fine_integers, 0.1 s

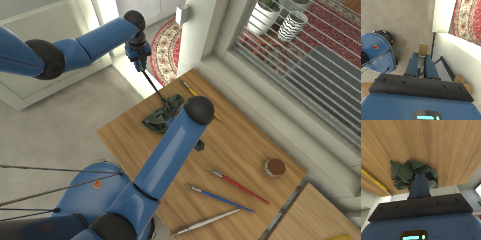R 489 -21 87, 0 32 -95, -100 1 1, 1. L 580 321 18, 0 0 -100, 99 -14 0, 20. Base. Camera 293 -200 679, 35 27 -90, 76 -65 9
48936,-2131,8727,-20412,20555,3412,136,57965,32117,1767,-23736,-20554,17,2015,0,0,0

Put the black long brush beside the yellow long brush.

48996,-2949,8805,-20570,20715,3145,434,57946,32108,1766,-23745,-20561,13,1069,-3,-4,0
